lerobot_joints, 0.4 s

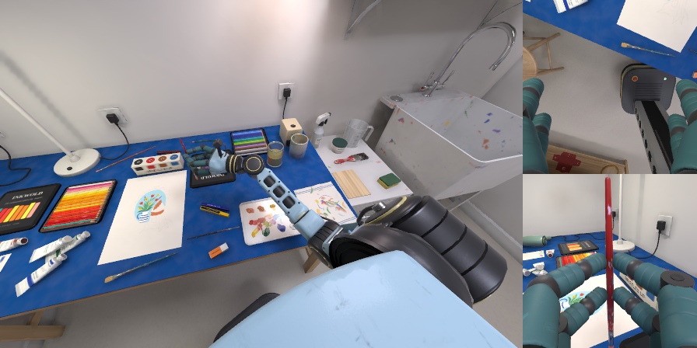R joints 11 11 -8 99 80 -39 28, 600 -86 208, 70 71 0, 71 -70 0, 3, tips 19 -10 131, 19 10 131, -19 10 131, -19 -10 131. L joints 119 57 -90 87 106 -115 123, 465 328 404, 0 0 -100, 0 -100 0, 112, tips 19 66 131, 19 -66 131, -19 -66 131, -19 66 131. Torso joints 656. Base. Head -34 49. Camera 118 -43 613, 54 -37 -75, -56 -83 0
{"right_j1.pos": 10.7, "right_j2.pos": 11.4, "right_j3.pos": -7.7, "right_j4.pos": 98.6, "right_j5.pos": 80.3, "right_j6.pos": -39.2, "right_j7.pos": 28.3, "right_grip.pos": 3, "right_thumb_x.pos": 18.6, "right_thumb_y.pos": -10.0, "right_thumb_z.pos": 130.7, "right_index_x.pos": 18.6, "right_index_y.pos": 9.5, "right_index_z.pos": 130.7, "right_middle_x.pos": -18.6, "right_middle_y.pos": 9.9, "right_middle_z.pos": 131.1, "right_ring_x.pos": -18.6, "right_ring_y.pos": -9.8, "right_ring_z.pos": 130.9, "left_j1.pos": 119.5, "left_j2.pos": 57.4, "left_j3.pos": -90.1, "left_j4.pos": 86.6, "left_j5.pos": 105.5, "left_j6.pos": -115.3, "left_j7.pos": 122.7, "left_grip.pos": 100, "left_thumb_x.pos": 18.6, "left_thumb_y.pos": 66.1, "left_thumb_z.pos": 131.1, "left_index_x.pos": 18.6, "left_index_y.pos": -66.1, "left_index_z.pos": 131.0, "left_middle_x.pos": -18.6, "left_middle_y.pos": -66.1, "left_middle_z.pos": 131.0, "left_ring_x.pos": -18.6, "left_ring_y.pos": 66.1, "left_ring_z.pos": 131.1, "t1.pos": 656.0, "forward.pos": 0.0, "left.pos": 0.0, "turn_left.pos": 0.0, "pan.pos": -34.3, "tilt.pos": 48.8}

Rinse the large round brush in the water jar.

{"right_j1.pos": 6.7, "right_j2.pos": 16.3, "right_j3.pos": 0.2, "right_j4.pos": 102.7, "right_j5.pos": 83.7, "right_j6.pos": -40.3, "right_j7.pos": 29.5, "right_grip.pos": 0, "right_thumb_x.pos": 18.6, "right_thumb_y.pos": -8.2, "right_thumb_z.pos": 130.1, "right_index_x.pos": 18.6, "right_index_y.pos": 5.4, "right_index_z.pos": 129.0, "right_middle_x.pos": -18.6, "right_middle_y.pos": 5.9, "right_middle_z.pos": 129.6, "right_ring_x.pos": -18.6, "right_ring_y.pos": -5.7, "right_ring_z.pos": 129.1, "left_j1.pos": 119.5, "left_j2.pos": 57.3, "left_j3.pos": -90.1, "left_j4.pos": 86.6, "left_j5.pos": 105.5, "left_j6.pos": -115.3, "left_j7.pos": 122.7, "left_grip.pos": 100, "left_thumb_x.pos": 18.6, "left_thumb_y.pos": 66.1, "left_thumb_z.pos": 131.1, "left_index_x.pos": 18.6, "left_index_y.pos": -66.1, "left_index_z.pos": 131.0, "left_middle_x.pos": -18.6, "left_middle_y.pos": -66.1, "left_middle_z.pos": 131.0, "left_ring_x.pos": -18.6, "left_ring_y.pos": 66.1, "left_ring_z.pos": 131.1, "t1.pos": 656.0, "forward.pos": 0.0, "left.pos": 0.0, "turn_left.pos": 0.0, "pan.pos": -34.3, "tilt.pos": 48.8}
